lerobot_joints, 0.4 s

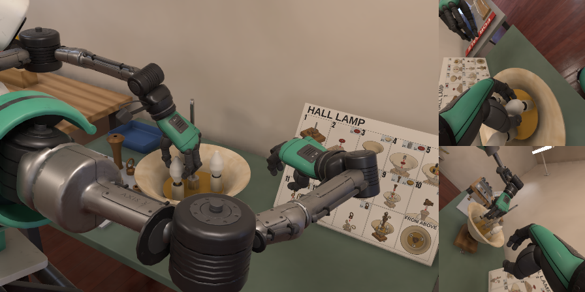R joints 83 83 -82 86 160 -69 -108, 490 -339 992, 34 47 -81, 0 87 50, 28, tips 15 25 124, 24 68 125, 6 69 125, -10 40 66, -21 39 60. L joints 96 21 -91 104 75 -66 8, 436 -75 925, 11 25 -96, -27 94 21, 31, tips 15 -23 125, 24 -71 126, 7 -68 126, -10 -41 66, -22 -39 60. Torso joints 236. Base. Camera -200 -813 1504, 64 61 -47, 69 -72 1
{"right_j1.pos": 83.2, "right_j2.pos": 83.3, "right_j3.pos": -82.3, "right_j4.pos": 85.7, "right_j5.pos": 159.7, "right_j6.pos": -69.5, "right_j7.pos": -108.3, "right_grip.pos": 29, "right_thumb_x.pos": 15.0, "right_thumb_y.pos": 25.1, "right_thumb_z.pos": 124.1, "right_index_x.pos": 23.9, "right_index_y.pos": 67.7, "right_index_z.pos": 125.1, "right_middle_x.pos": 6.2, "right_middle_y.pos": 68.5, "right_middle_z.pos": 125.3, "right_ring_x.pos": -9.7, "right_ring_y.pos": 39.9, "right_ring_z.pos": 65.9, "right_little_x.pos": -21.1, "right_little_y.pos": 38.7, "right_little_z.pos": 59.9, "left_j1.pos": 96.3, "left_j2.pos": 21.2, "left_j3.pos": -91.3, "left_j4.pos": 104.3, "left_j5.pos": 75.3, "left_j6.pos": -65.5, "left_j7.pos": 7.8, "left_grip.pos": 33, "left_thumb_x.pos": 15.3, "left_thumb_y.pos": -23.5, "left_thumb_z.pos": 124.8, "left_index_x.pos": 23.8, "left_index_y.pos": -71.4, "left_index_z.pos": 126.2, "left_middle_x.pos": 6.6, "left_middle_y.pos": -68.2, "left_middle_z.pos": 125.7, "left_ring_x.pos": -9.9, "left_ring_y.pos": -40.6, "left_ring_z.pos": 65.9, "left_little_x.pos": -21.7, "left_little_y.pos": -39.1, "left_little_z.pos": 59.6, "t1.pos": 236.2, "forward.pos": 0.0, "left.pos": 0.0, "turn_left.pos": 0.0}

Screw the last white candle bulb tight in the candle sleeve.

{"right_j1.pos": 83.1, "right_j2.pos": 83.3, "right_j3.pos": -82.4, "right_j4.pos": 85.7, "right_j5.pos": 159.7, "right_j6.pos": -69.3, "right_j7.pos": -108.4, "right_grip.pos": 30, "right_thumb_x.pos": 15.1, "right_thumb_y.pos": 24.9, "right_thumb_z.pos": 124.1, "right_index_x.pos": 23.9, "right_index_y.pos": 67.3, "right_index_z.pos": 125.0, "right_middle_x.pos": 6.2, "right_middle_y.pos": 68.6, "right_middle_z.pos": 125.3, "right_ring_x.pos": -9.7, "right_ring_y.pos": 39.9, "right_ring_z.pos": 65.8, "right_little_x.pos": -20.8, "right_little_y.pos": 38.6, "right_little_z.pos": 60.0, "left_j1.pos": 93.9, "left_j2.pos": 14.6, "left_j3.pos": -87.9, "left_j4.pos": 89.5, "left_j5.pos": 97.7, "left_j6.pos": -76.1, "left_j7.pos": -52.7, "left_grip.pos": 15, "left_thumb_x.pos": 16.2, "left_thumb_y.pos": -36.6, "left_thumb_z.pos": 121.7, "left_index_x.pos": 22.7, "left_index_y.pos": -63.8, "left_index_z.pos": 123.9, "left_middle_x.pos": 5.6, "left_middle_y.pos": -62.7, "left_middle_z.pos": 123.7, "left_ring_x.pos": -9.9, "left_ring_y.pos": -40.6, "left_ring_z.pos": 61.5, "left_little_x.pos": -20.7, "left_little_y.pos": -39.1, "left_little_z.pos": 56.6, "t1.pos": 237.7, "forward.pos": -0.2, "left.pos": 0.0, "turn_left.pos": 0.0}
